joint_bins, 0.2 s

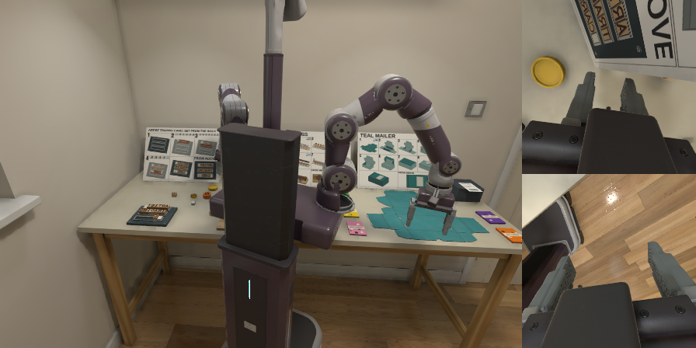R joints 75 -5 43 105 0 37 -75, 141 -477 147, 0 0 -100, 0 -100 0, 94. L joints 39 23 39 87 -21 26 66, 365 478 67, 0 21 -98, 100 -7 -1, 35. Torso joints 683. Base. Camera -788 -321 674, 82 40 -41, 44 -90 1

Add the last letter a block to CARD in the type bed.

128 128 128 128 128 128 128 255 114 152 116 100 130 142 128 95 128 128 128 128
